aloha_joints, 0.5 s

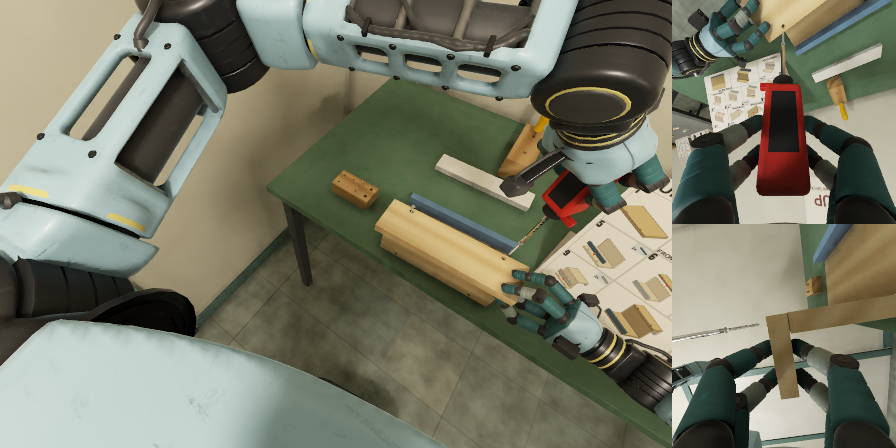R joints 35 66 -77 92 7 51 -129, 436 -158 172, 29 96 -3, -15 2 -99, 11, tips 18 -15 130, 19 12 131, -19 18 131, -19 -9 131. L joints 106 12 -88 100 74 -65 -38, 481 -135 410, 49 -44 -75, 68 74 1, 34, tips 18 24 131, 19 -26 131, -19 -27 130, -19 24 131. Torso joints 770. Base. Head 27 56. Camera 118 29 677, 49 25 -83, 45 -89 0
[1.848, 0.216, -1.533, 1.749, 1.291, -1.135, -0.661, 0.31, 0.018, 0.024, 0.131, 0.019, -0.026, 0.131, -0.019, -0.027, 0.130, -0.019, 0.024, 0.131, 0.612, 1.146, -1.352, 1.607, 0.126, 0.887, -2.258, 0.10, 0.018, -0.015, 0.130, 0.019, 0.012, 0.131, -0.019, 0.018, 0.131, -0.019, -0.009, 0.131, 0.770, 0.000, 0.000, 0.000, 0.465, 0.984]

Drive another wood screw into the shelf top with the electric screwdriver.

[1.827, 0.215, -1.548, 1.751, 1.278, -1.126, -0.656, 0.18, 0.018, -0.012, 0.115, 0.020, 0.026, 0.094, -0.018, 0.024, 0.090, -0.018, -0.027, 0.092, 0.611, 1.146, -1.351, 1.607, 0.127, 0.888, -2.259, 0.00, 0.019, 0.018, 0.109, 0.019, -0.035, 0.086, -0.019, -0.030, 0.090, -0.019, 0.036, 0.086, 0.770, 0.000, 0.000, 0.000, 0.464, 0.984]
